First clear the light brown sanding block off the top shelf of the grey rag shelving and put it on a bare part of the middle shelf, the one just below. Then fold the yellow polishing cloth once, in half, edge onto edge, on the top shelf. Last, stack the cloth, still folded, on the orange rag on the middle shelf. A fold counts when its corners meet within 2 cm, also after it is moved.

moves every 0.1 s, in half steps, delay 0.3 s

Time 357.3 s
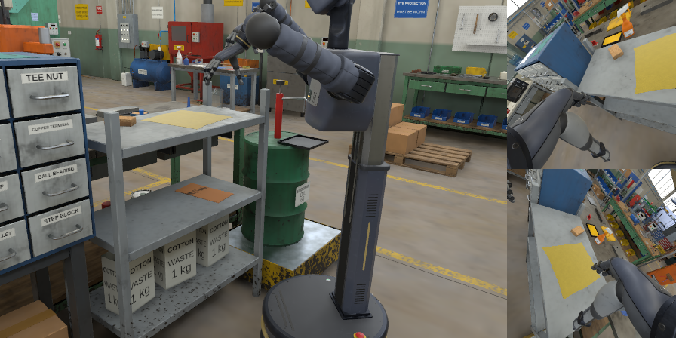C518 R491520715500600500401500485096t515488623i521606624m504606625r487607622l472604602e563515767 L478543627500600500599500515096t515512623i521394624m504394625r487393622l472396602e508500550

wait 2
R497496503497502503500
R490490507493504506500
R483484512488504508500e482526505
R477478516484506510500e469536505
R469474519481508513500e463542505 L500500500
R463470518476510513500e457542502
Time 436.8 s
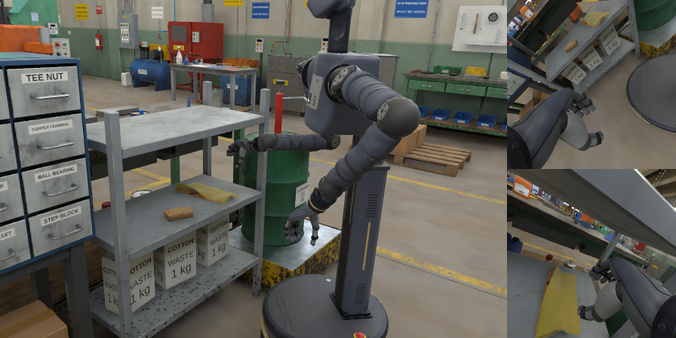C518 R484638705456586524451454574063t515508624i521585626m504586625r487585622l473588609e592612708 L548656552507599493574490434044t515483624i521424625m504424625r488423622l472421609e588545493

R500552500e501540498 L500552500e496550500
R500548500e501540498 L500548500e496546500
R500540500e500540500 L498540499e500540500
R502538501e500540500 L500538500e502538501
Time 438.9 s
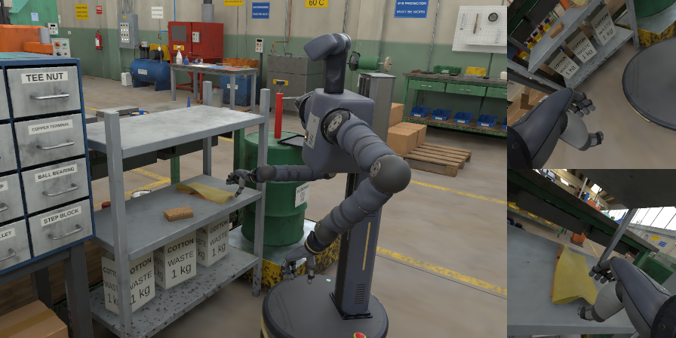C518 R484673705456586524451454574063t515508624i521585626m504586625r487585622l473588609e592647708 L548690552507599493574490434044t515483624i521424625m504424625r488423622l472421609e588580493

R420500536484530497500e396524477
R418500535482530496500e389516482
R418498535482530496500e385506491
R417498537482530496500e389498484
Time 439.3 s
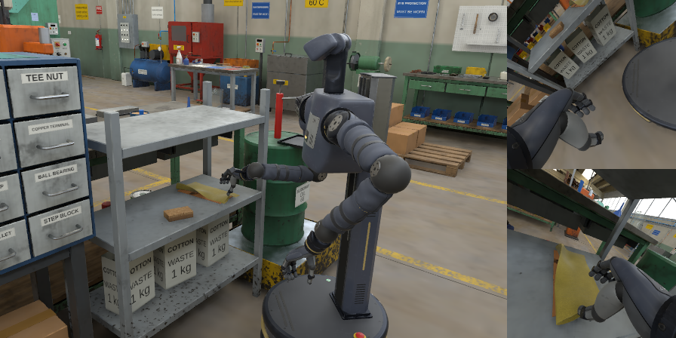C518 R474673709460589523461461584063t515508624i521585626m504586625r487585622l473588609e578651707 L548690552507599493574490434044t515483624i521424625m504424625r488423622l472421609e588580493

R417500537482530496500e391492474
R418500535484528497500e392482477
R419500533484528497500e391472487
R417498537484530497500e390462489
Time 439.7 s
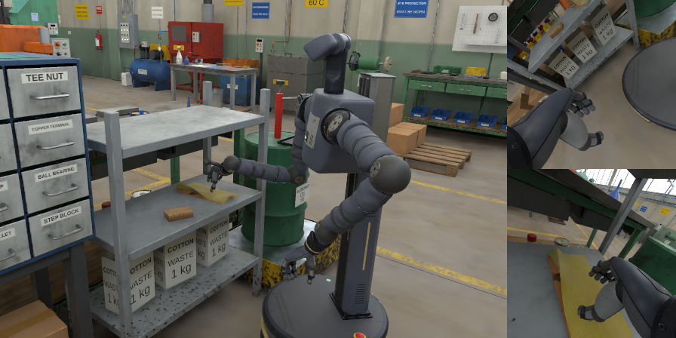C518 R456674717468593519481474595063t515508624i521585626m504586625r487585622l473588609e553653703 L548691552507599493574490434044t515483624i521424625m504424625r488423622l472421609e588580493

R419498538484530497500
R426500532483528499500
R437500526486522498500
R464500516492512498500
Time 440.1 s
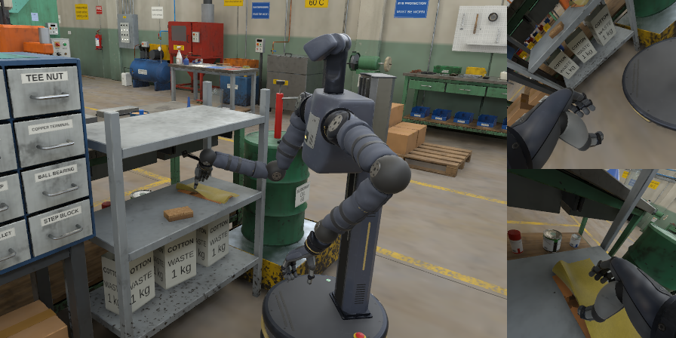C518 R438674725474596513503487599063t515508624i521585626m504586625r487585622l473588609e529647699 L548691552507599493574490434044t515483624i521424625m504424625r488423622l472421609e588580493

hold
hold
hold
R494518508
